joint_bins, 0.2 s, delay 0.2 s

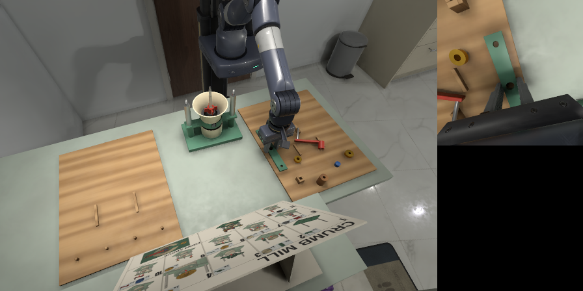R joints 9 60 55 0 65 -8, 646 -93 861, 0 0 -100, -1 -100 0, 30. Torso joints 495. Base. Camera 1036 -458 1582, -53 22 -82, 37 93 0

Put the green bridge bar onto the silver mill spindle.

128 121 125 128 137 128 55 128 128 128 128
